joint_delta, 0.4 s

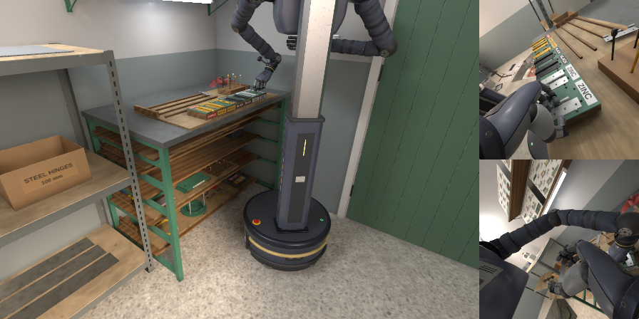R joints 6 45 -43 122 129 -50 3, 235 -7 1221, -75 66 9, 66 75 -1, 45, tips 15 17 124, 21 77 125, 4 77 125, -12 78 122, -27 80 109. L joints 65 12 -119 75 -95 90 35, 392 156 910, 11 15 -98, 77 -64 -2, 15, tips 17 -25 108, 17 -67 109, 6 -45 63, -10 -43 56, -22 -42 51. Torso joints 934. Base. Camera -1298 386 1314, 88 -6 -46, -6 -100 1

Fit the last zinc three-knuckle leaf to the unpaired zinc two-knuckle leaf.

R501499499500498501502501t500499500i500501500m500500500r500500500l500500500 L534556522562527512549513t499508499i498489499m500501510r500502508l501502504 B500500500
